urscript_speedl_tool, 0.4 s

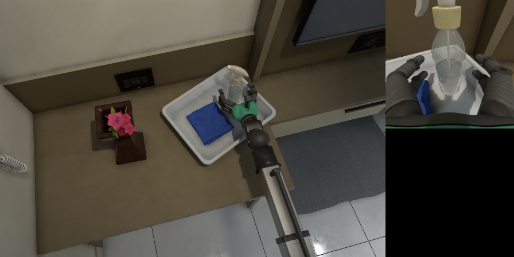R 158 983 615, -21 29 93, 98 0 22, 98, tips 19 -57 147, 18 57 147, -18 57 147, -18 -57 147. Camera 1078, -1 91 43, 100 1 0

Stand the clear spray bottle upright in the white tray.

speedl(in_tool([-0.004, -0.002, -0.129, 0.00, 0.14, 0.01]), a=5)
rq_move(55)
set_thumb([0.000, 0.000, 0.000])
set_index([0.000, 0.000, 0.000])
set_middle([0.000, 0.000, 0.000])
set_ring([0.000, 0.000, 0.000])
